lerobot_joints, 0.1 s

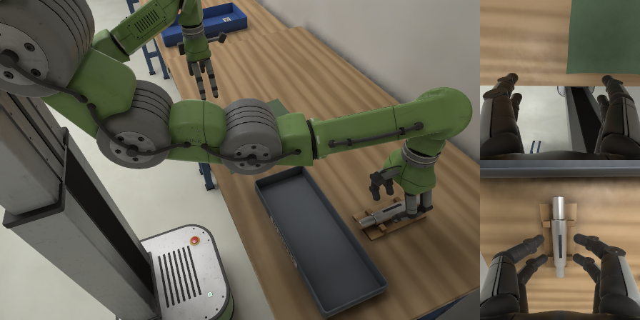R joints 16 27 35 37 138 123 30, 608 -345 919, -1 0 -100, -3 100 0, 45, tips 18 -31 146, 18 29 146, -18 29 146, -18 -29 146. L joints 2 -65 90 88 119 149 -153, 330 205 987, 0 0 -100, 0 -100 0, 126, tips 18 74 147, 18 -74 147, -18 -74 147, -18 74 147. Torso joints 775. Base. Camera 203 -609 1498, 18 66 -73, 94 -34 -8
{"right_j1.pos": 15.6, "right_j2.pos": 26.8, "right_j3.pos": 34.7, "right_j4.pos": 36.9, "right_j5.pos": 137.7, "right_j6.pos": 122.6, "right_j7.pos": 30.0, "right_grip.pos": 35, "right_thumb_x.pos": 18.4, "right_thumb_y.pos": -31.3, "right_thumb_z.pos": 146.3, "right_index_x.pos": 18.4, "right_index_y.pos": 29.3, "right_index_z.pos": 146.1, "right_middle_x.pos": -18.4, "right_middle_y.pos": 29.3, "right_middle_z.pos": 146.1, "right_ring_x.pos": -18.4, "right_ring_y.pos": -29.4, "right_ring_z.pos": 146.1, "left_j1.pos": 1.9, "left_j2.pos": -64.6, "left_j3.pos": 89.9, "left_j4.pos": 87.8, "left_j5.pos": 119.1, "left_j6.pos": 148.9, "left_j7.pos": -152.8, "left_grip.pos": 100, "left_thumb_x.pos": 18.4, "left_thumb_y.pos": 74.0, "left_thumb_z.pos": 146.6, "left_index_x.pos": 18.4, "left_index_y.pos": -74.1, "left_index_z.pos": 146.5, "left_middle_x.pos": -18.4, "left_middle_y.pos": -74.1, "left_middle_z.pos": 146.5, "left_ring_x.pos": -18.4, "left_ring_y.pos": 74.1, "left_ring_z.pos": 146.5, "t1.pos": 775.0, "forward.pos": 0.0, "left.pos": 0.0, "turn_left.pos": 0.0}

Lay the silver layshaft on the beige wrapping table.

{"right_j1.pos": 15.5, "right_j2.pos": 28.6, "right_j3.pos": 29.9, "right_j4.pos": 36.7, "right_j5.pos": 140.9, "right_j6.pos": 117.0, "right_j7.pos": 33.4, "right_grip.pos": 42, "right_thumb_x.pos": 18.4, "right_thumb_y.pos": -34.5, "right_thumb_z.pos": 146.8, "right_index_x.pos": 18.4, "right_index_y.pos": 34.0, "right_index_z.pos": 146.5, "right_middle_x.pos": -18.4, "right_middle_y.pos": 34.0, "right_middle_z.pos": 146.5, "right_ring_x.pos": -18.4, "right_ring_y.pos": -34.1, "right_ring_z.pos": 146.5, "left_j1.pos": 1.8, "left_j2.pos": -64.5, "left_j3.pos": 90.0, "left_j4.pos": 87.7, "left_j5.pos": 119.0, "left_j6.pos": 149.0, "left_j7.pos": -152.8, "left_grip.pos": 100, "left_thumb_x.pos": 18.4, "left_thumb_y.pos": 74.0, "left_thumb_z.pos": 146.6, "left_index_x.pos": 18.4, "left_index_y.pos": -74.1, "left_index_z.pos": 146.5, "left_middle_x.pos": -18.4, "left_middle_y.pos": -74.1, "left_middle_z.pos": 146.5, "left_ring_x.pos": -18.4, "left_ring_y.pos": 74.1, "left_ring_z.pos": 146.5, "t1.pos": 775.0, "forward.pos": -0.1, "left.pos": -0.1, "turn_left.pos": 0.0}
